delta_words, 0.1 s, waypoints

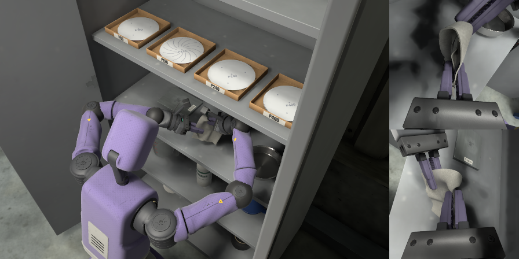R 59 971 897, -48 59 65, 32 -57 75, 3. L 19 1024 905, 92 40 0, 0 0 -100, 6. Camera 1110, 0 75 66, 100 0 0

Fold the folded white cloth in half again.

R right 0 tipaway 0 open 2 L left 2 down 4 tipaway 0 open 2
